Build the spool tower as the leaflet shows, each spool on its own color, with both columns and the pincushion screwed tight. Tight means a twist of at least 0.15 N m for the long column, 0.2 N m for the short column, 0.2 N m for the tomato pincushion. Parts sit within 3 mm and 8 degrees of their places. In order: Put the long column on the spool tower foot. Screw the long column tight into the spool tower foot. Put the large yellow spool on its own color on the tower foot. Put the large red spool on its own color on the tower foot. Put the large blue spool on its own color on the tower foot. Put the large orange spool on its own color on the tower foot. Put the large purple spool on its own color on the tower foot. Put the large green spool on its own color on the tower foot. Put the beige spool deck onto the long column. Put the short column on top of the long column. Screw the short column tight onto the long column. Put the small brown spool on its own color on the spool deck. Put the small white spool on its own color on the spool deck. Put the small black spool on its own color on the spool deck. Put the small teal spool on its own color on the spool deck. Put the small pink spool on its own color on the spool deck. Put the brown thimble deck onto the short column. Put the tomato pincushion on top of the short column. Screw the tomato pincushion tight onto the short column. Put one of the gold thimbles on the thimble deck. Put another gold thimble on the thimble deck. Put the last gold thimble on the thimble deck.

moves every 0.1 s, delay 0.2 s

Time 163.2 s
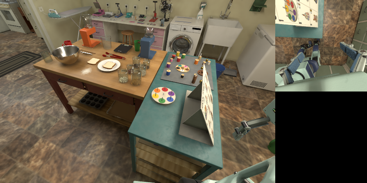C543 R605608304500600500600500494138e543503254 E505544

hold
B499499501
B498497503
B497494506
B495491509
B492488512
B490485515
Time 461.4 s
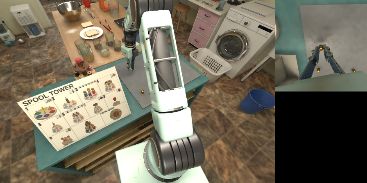C554 R487654410500600501567499574018e507535339 E482554

hold
R492491496
R483480492
R472472489
R464471488
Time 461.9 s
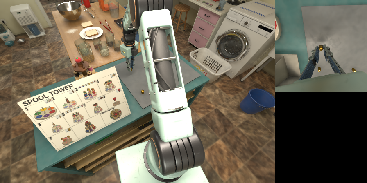C554 R486652409500600500567500574018e507534338 E482554

R459472487e481491485
R458474486e480493486
R456477484
R456479484
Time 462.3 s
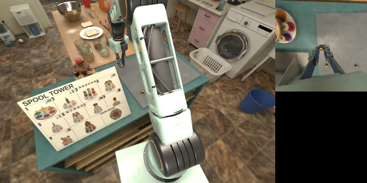C554 R471639404500600501567499574018e501529332 E482554

R455479483
R454479483
R454480485
R454481486
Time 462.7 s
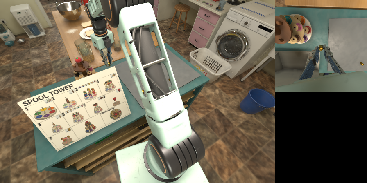C554 R452629396500600501567499574018e493527326 E482554

R454482485
R455484484
R465492488
R476501493
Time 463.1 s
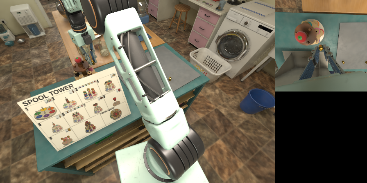C554 R431621389500600501567499574018e484529322 E482554

R487507497
R495509499
R500506500
hold
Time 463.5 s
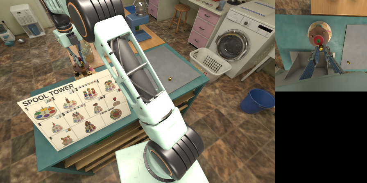C554 R420620385500600501567499574018e479533322 E482554

R500500500
hold
hold
R500502500
R500504501
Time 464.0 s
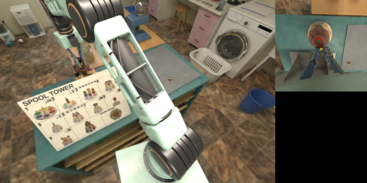C554 R420621385500600501567500574018e478533322 E482554

R500506501
R500507501
R500509501
R500510501
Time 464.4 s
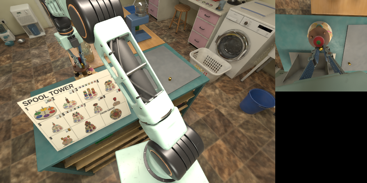C554 R420623385500600501567500574018e478533322 E482554

hold
R500502500
hold
hold
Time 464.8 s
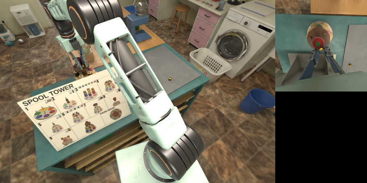C554 R420626386500600501567500574018e478534323 E482554

R500500500500500500515
R499498500500500500509
R499491500
R500483500
R504480500
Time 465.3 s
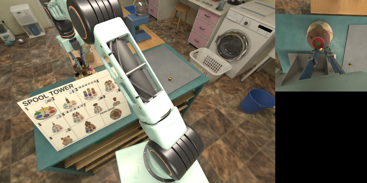C554 R420626386500600501567500574027e478534323 E482554

R511482501500500500506
R526489502499501500500
R539497504499503500500
R548506505500506500500
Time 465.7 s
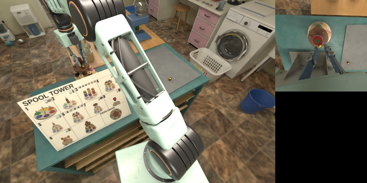C554 R422619386500600501567500574028e480531322 E482554

R551512505500509500500
R552514504500512500500
R552514504500513499500
R551514505500513499500
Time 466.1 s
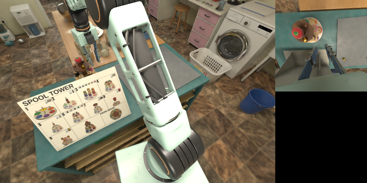C554 R444621388499600501575500566033e493522319 E482554

R552515506500514500500
R552515505499514500500
R553515504499514499500
R552516503500514499500
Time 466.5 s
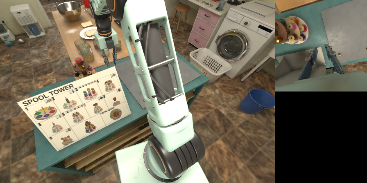C554 R464627391499600501585500552033e499519319 E482554

R551516504500514500500
R551515505500514500500
R551515505500515499500
R550515504500515499500
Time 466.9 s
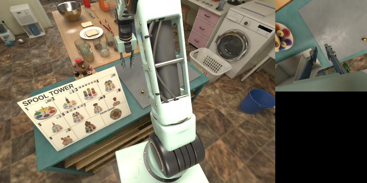C554 R487634393499600500595500532033e506518321 E482554

R549514504500514500500
R551514504500514500500
R551514504500514500500
R550515504500513499500
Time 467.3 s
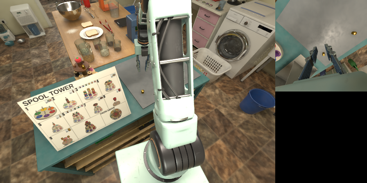C554 R512641396500600500600500508033e514519325 E482554

R551515505500513499500
R550515504500512500500
R550515504501510500500
R547517503501507499500
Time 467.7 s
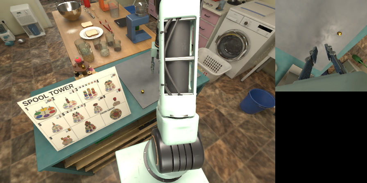C554 R531647398500600500599500490033e520523330 E482554

R542519502500505499500
R528519502
R513516501
R504509500
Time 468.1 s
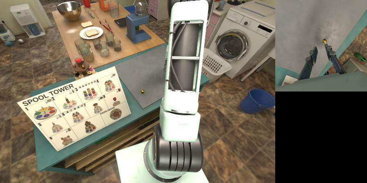C554 R552655399500600500598500478033e530529336 E482554

hold
hold
hold
R500508500
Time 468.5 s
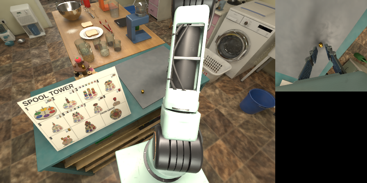C554 R556659400500600500597500478033e532531338 E482554

R500516500
R500519501
R500516501501500500482
R500510500
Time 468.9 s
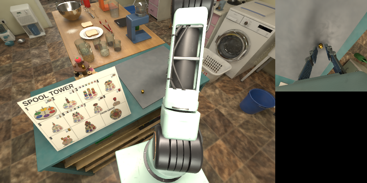C554 R556663400500600500597500477033e532533340 E482554

R500504500500500500500
hold
hold
hold
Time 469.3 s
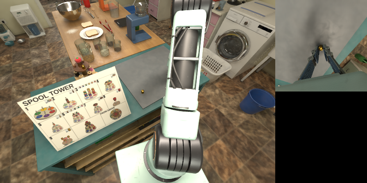C554 R556667400500600500597500477018e533536342 E482554

R499500500
R500493500
R500485500
R500476500
R499472500
R500475500
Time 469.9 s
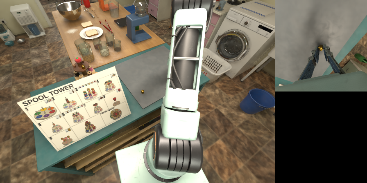C554 R556664400500600500597500477018e532534340 E482554

R500482500
R500491501
R500497501
hold
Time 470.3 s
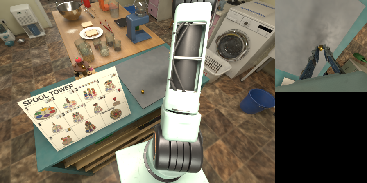C554 R556653400500600500597500477018e531528336 E482554

hold
R500487500
R499473500e494489489
R495462499500502500500e491485485
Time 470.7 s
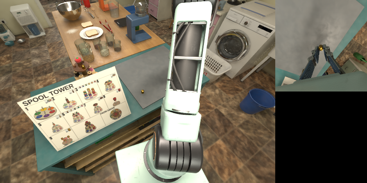C554 R556652400500600500597500477018e531528336 E482554

R488459499500503500500e489483483
R474462499499504500500
R461469497499506500500
R452478497499508500500
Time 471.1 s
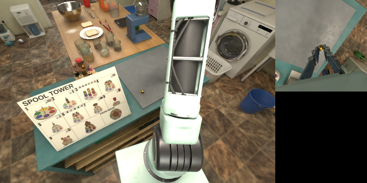C554 R552636400500600501597500474018e528522329 E482554

R449484497500509500500
R449488497500510500500
R449489496500511501500
R448491497499511501500
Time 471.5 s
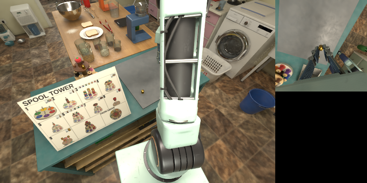C554 R531626398501600501593499462018e518516322 E482554

R447492498499510501500
R447492499500510500500
R448490498500511500500
R449491497500511501500
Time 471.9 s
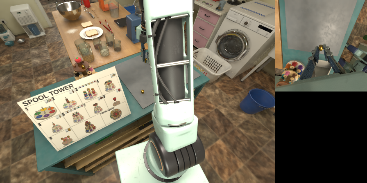C554 R508622396501600500585499448018e510515317 E482554

R450492497500510501500
R449493496500510501500
R449493497500511500500
R448492497500511500500
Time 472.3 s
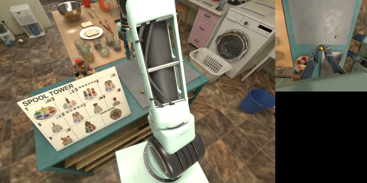C554 R485618395501600500576500434018e501515315 E482554

R447491497500510501500
R447491497500510501500
R450492498500511500500
R449493498500511500500
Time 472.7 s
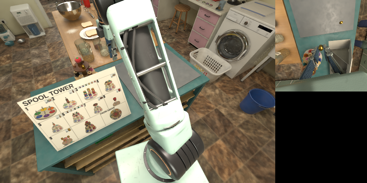C554 R462614393501600500564499423018e492518314 E482554

R447493497500510501500
R448493497501510501500
R448492498501510501500
R449491497500509500500
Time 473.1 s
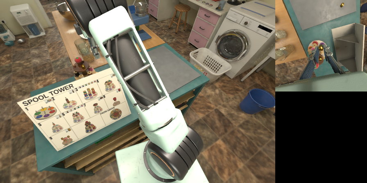C554 R436610391501600500548500413018e479527316 E482554

R449491497500508500500
R451495497500506501500
R457500498500504501500
R471511499500502501500
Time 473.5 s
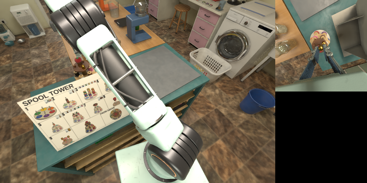C554 R414607389501600500537500407018e468541321 E482554

R484521499
R493526500
R498528501
R499521501
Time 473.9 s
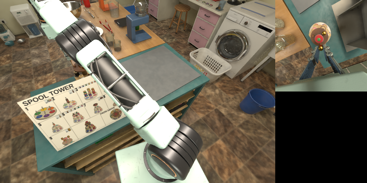C554 R405615388501600500536500407018e463551323 E482554

R500513500
R501506500
hold
hold
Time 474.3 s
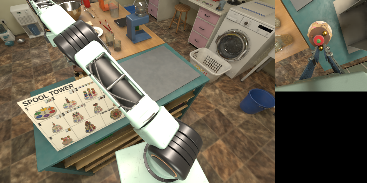C554 R405621388500600500536500407018e463551323 E482554

hold
R499502499
R499504499
R499506499
R500507500
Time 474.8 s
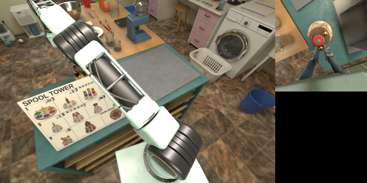C554 R404622388500600500536500407018e463551322 E482554

R500509500
R501510500
R501507499
hold
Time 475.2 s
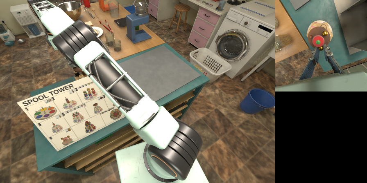C554 R405625388500600500536500407018e462551322 E482554

hold
R500500500
R500500500500501500515
R500499500500501500509
R500497500
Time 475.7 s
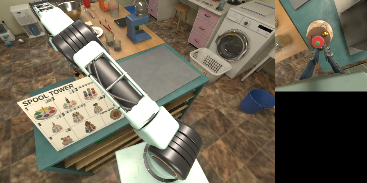C554 R405627388500600500536500407018e462551322 E482554

R500490500
R500482500
R500474500
R500469499500500500506
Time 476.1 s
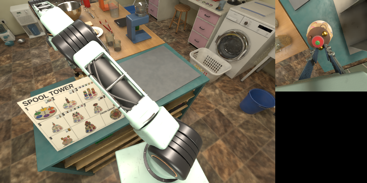C554 R405625388500600500535500406027e463550322 E482554

R502466499500499500500
R506469500
R519479502499497500500
R533491503499495500500
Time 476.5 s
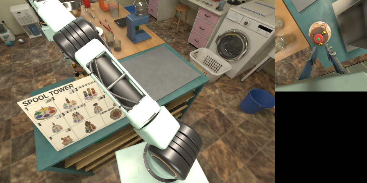C554 R405611388500600500535500407033e464549323 E482554

R544504503500492500500
R551512504500489499500
R552516503500487499500
R553516503500485500500
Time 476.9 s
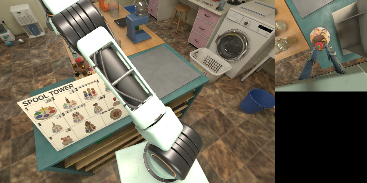C554 R418607389500600500543500410033e471536319 E482554

R553515500500485500500
R551515498500485499500e521481491
R550515496500485499500e520484492
R551515494500485499500
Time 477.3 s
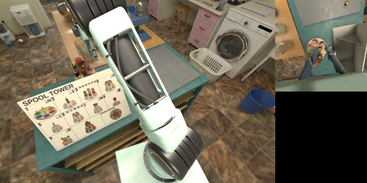C554 R441614391500600500561500421033e483524315 E482554

R551514492500485500500
R551515489500485500500
R549516486500485499500
R550517482500485499500
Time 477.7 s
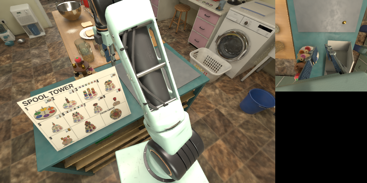C554 R467621388499600501580501439033e495515312 E482554

R548516481500485499500
R546515481499486499500
R544517480499487499500
R543522480500487499500
